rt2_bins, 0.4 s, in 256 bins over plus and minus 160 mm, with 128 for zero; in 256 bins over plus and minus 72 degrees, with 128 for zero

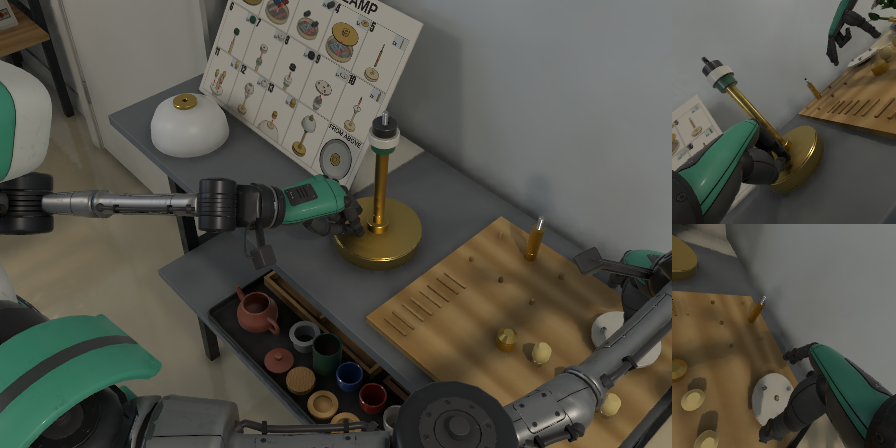R 651 -473 57, 0 0 -100, 90 44 0, 96, tips 15 -12 123, 24 104 125, 7 107 125, -10 40 66, -21 39 59. L 565 -94 21, 46 -24 -86, -76 40 -51, 0, tips 9 -54 119, 16 -58 127, 6 -44 70, -10 -42 61, -21 -40 56. Base. Camera -13 -540 770, 55 45 -71, 64 -77 1

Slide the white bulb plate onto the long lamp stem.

0 129 116 118 128 128 127 0 128 128 128 128 128 128 128 128 128 128 128 128 128 128 128 128 128 128 128 128 128 254 128 128 128 128 128 128 128 128 128 128 128 128 128 128 128 128 128 128
